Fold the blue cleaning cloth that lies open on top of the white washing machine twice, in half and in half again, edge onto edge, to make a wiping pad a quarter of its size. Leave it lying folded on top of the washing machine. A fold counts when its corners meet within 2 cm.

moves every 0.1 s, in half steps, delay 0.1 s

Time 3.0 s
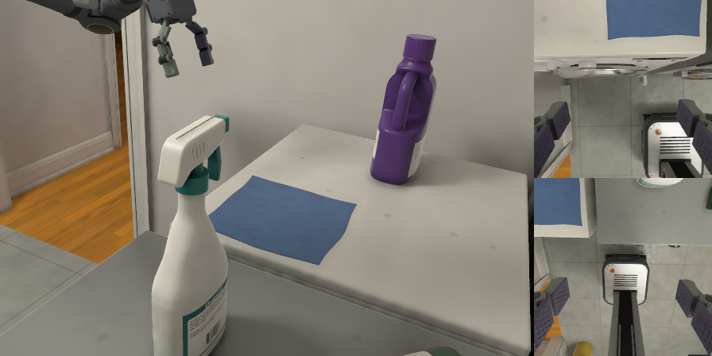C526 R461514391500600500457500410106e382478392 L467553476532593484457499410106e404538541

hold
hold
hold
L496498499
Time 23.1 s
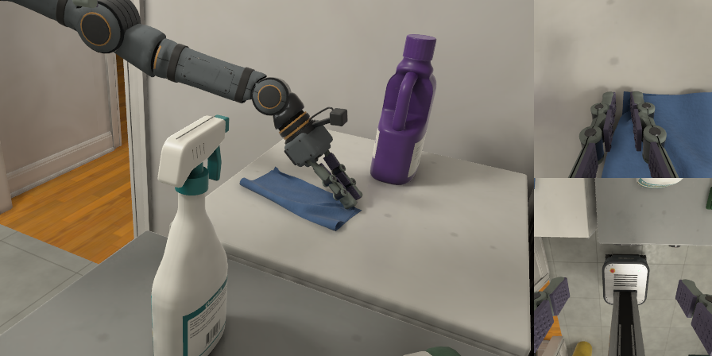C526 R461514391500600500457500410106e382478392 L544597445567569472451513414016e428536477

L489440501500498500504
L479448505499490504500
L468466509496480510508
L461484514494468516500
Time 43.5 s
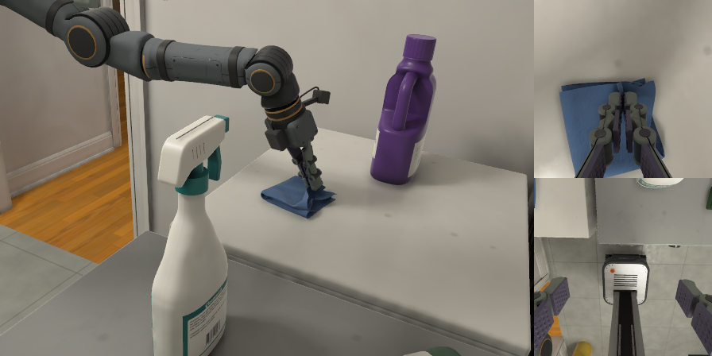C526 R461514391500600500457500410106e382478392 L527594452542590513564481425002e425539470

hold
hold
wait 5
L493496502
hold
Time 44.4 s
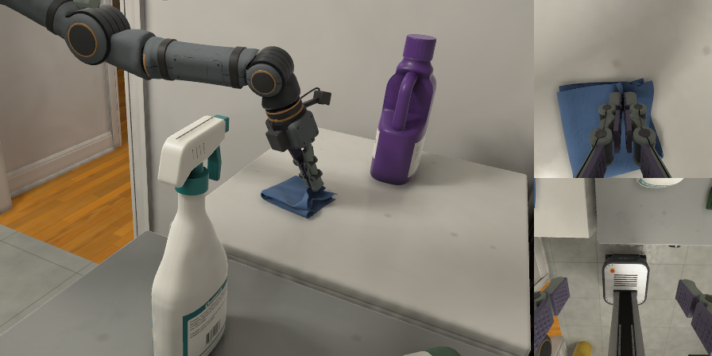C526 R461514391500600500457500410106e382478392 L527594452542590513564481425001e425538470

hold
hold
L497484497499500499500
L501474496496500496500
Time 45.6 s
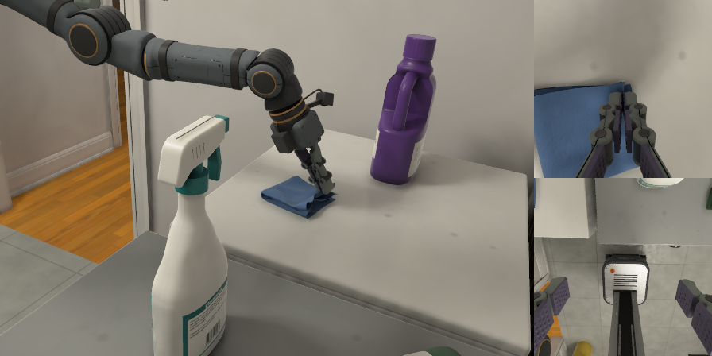C526 R461514391500600500457500410106e382478392 L532594448549587504562469428001e425538471

hold
L498496496500500500514
L502494491500500500521
L505490488
L502484491
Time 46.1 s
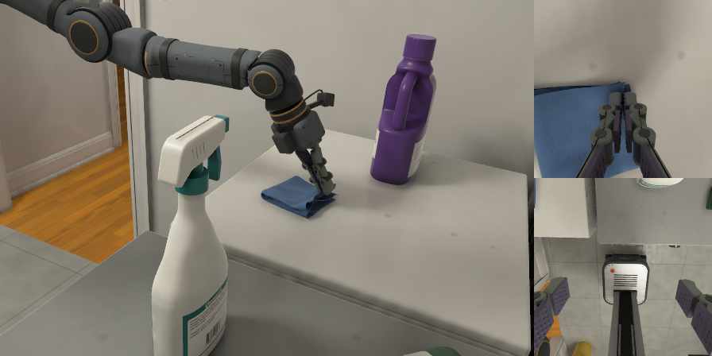C526 R461514391500600500457500410106e382478392 L532594448549587505562469428001e426536470

L497468497
L489450506499500501516
L479432527496500510500
L471426544495500520512
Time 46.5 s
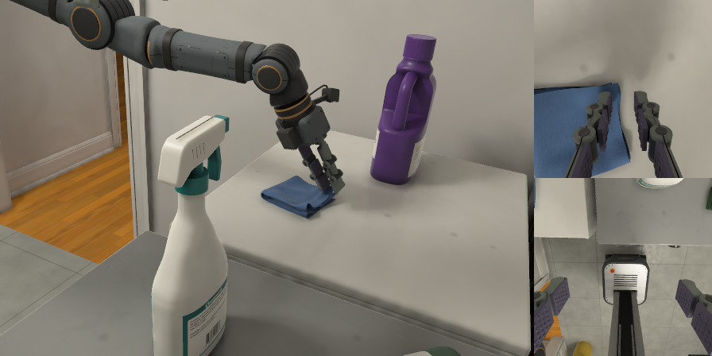C526 R461514391500600500457500410106e382478392 L533589447549587504562469428033e427534470

L470430551496500523500
L474444544497502521500
L480464528498502514500
hold
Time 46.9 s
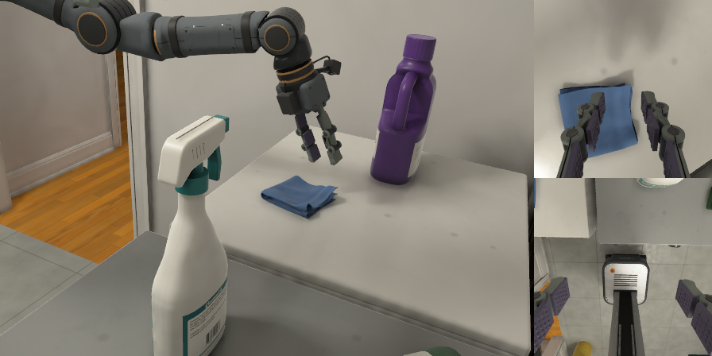C526 R461514391500600500457500410106e382478392 L530579454540592502565474429040e428533474

hold
L493494502
hold
hold
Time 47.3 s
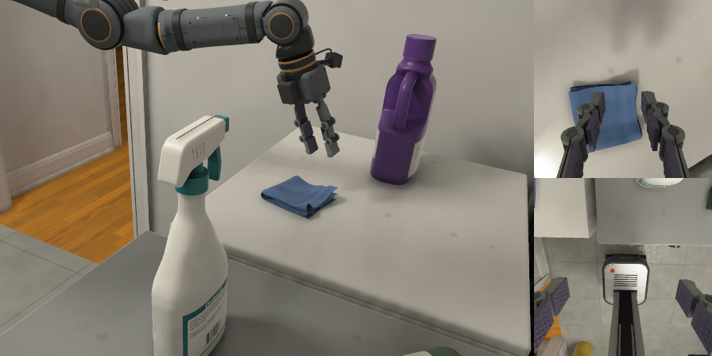C526 R461514391500600500457500410106e382478392 L529577455536593501565476428040e429532475

L494498500
L497502497496496499460
L501512493487490496500
L506522490480482493500
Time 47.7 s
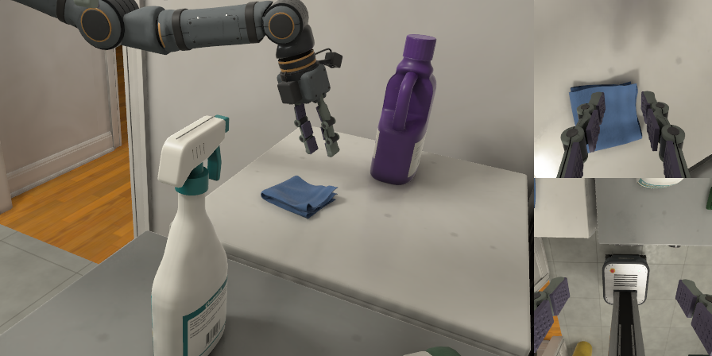C526 R461514391500600500457500410106e382478392 L529578455537593500567474430040e429532475

L510532485471476490500
L513534485468474488500
L513538482465472488500
L512536484467472486500
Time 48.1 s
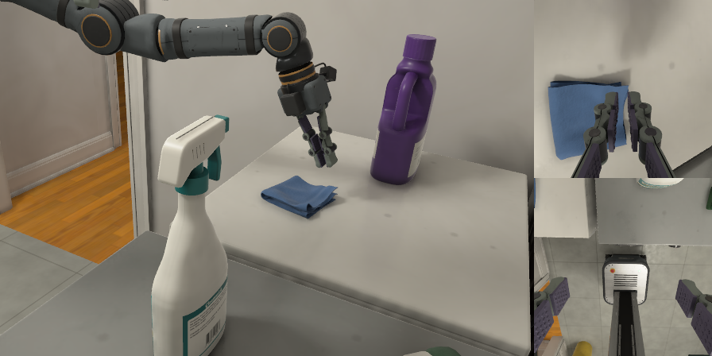C526 R461514391500600500457500410106e382478392 L532583453541591492573461443003e428534477

L510534485468474488500
L508530488475480489500
L502528491
L500530494493494496500
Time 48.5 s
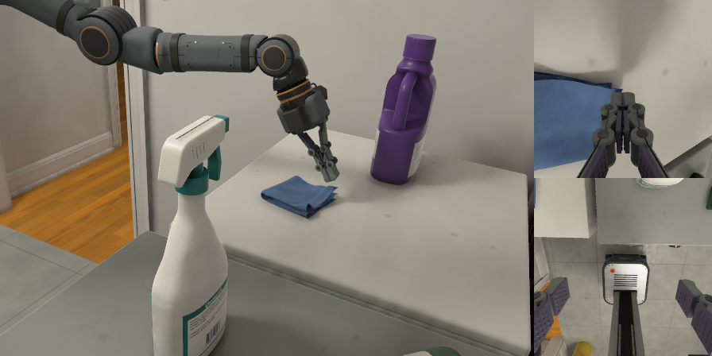C526 R461514391500600500457500410106e382478392 L534590451549585483577448462000e426540479

L497528497
L496528499
L496528499
L493522499
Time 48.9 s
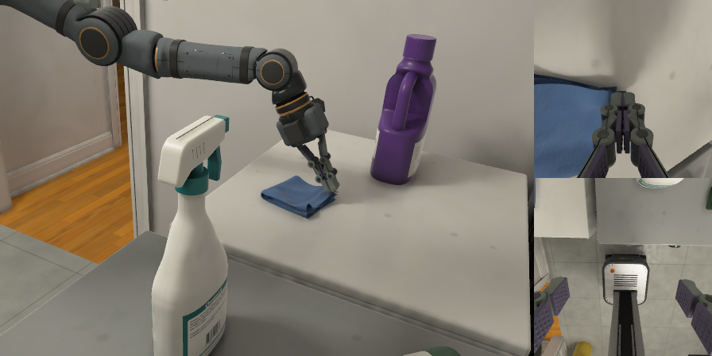C526 R461514391500600500457500410106e382478392 L535596450550585482577447464000e426539478

L493512499
hold
hold
hold
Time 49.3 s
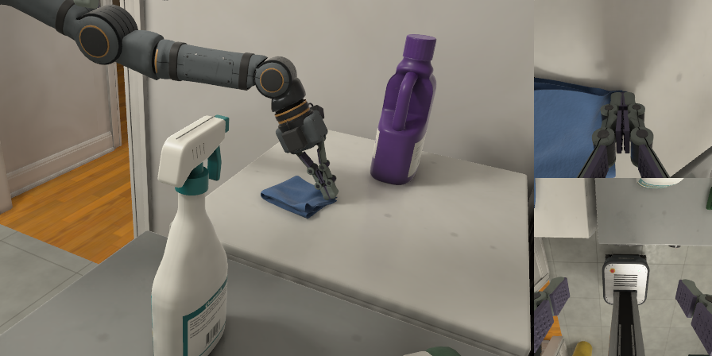C526 R461514391500600500457500410106e382478392 L535598450550585482577447464000e427539478

L494502500
L494506500
hold
hold
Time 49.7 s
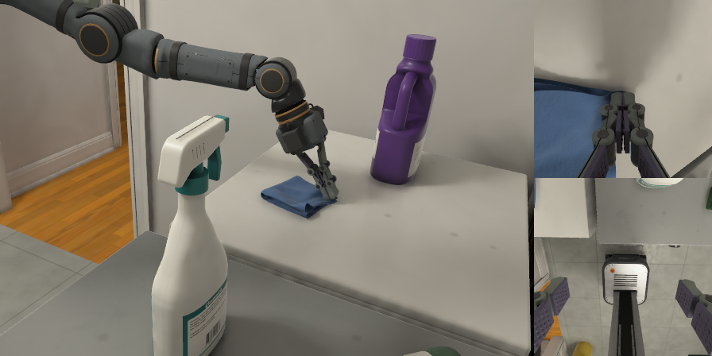C526 R461514391500600500457500410106e382478392 L535598450550585482577447464000e427538478

hold
hold
L493488502
L493472502
L492454503501500501500
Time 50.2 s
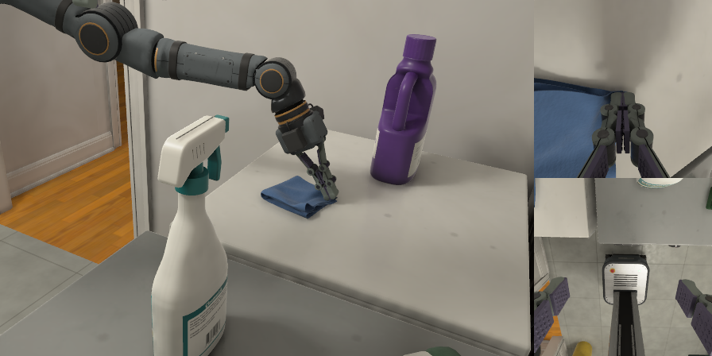C526 R461514391500600500457500410106e382478392 L535597450550585482577447464000e427539478

L489440506
L480432517505500507500
L475426526503500511500
L475432528505500512500
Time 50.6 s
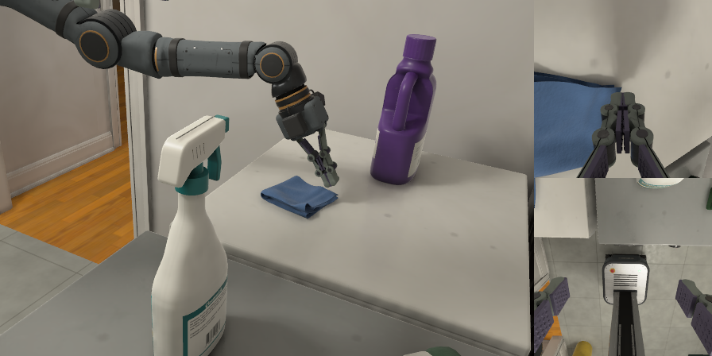C526 R461514391500600500457500410106e382478392 L533588452549586483578449463000e426541480

L479446524503500511500
L484466515
L491482508502500504500
hold
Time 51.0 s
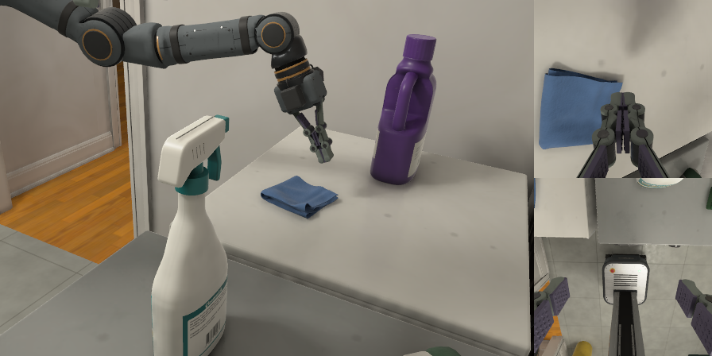C526 R461514391500600500457500410106e382478392 L531580455544589485580454462000e426541482

hold
hold
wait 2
L499496499
hold
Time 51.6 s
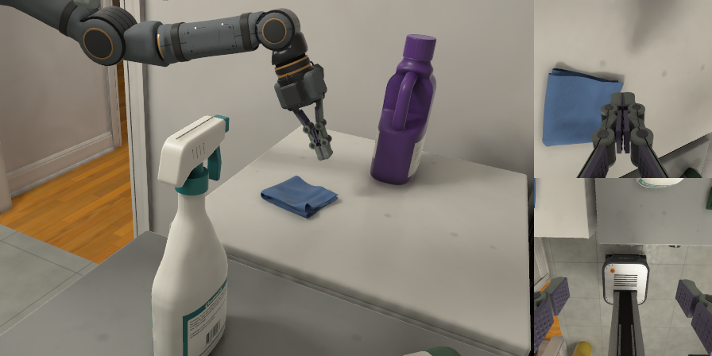C526 R461514391500600500457500410106e382478392 L531580456543589485581455462000e427540482

hold
hold
hold
L479484511503500505517
L462472522506500514540
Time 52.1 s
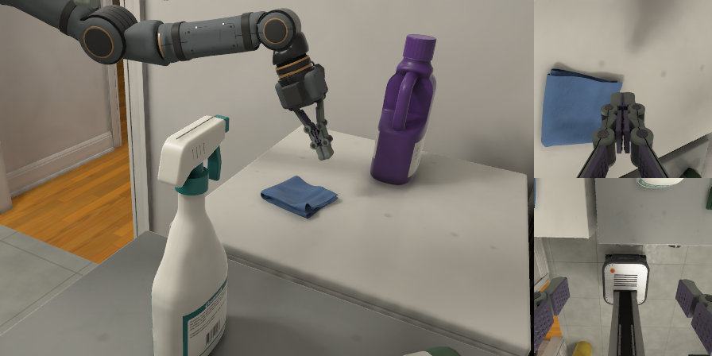C526 R461514391500600500457500410106e382478392 L531580456543589485581455462000e427540482

L441454539511500521540
L428446548513500528540
L422442554516500530540
L425444551515500532540
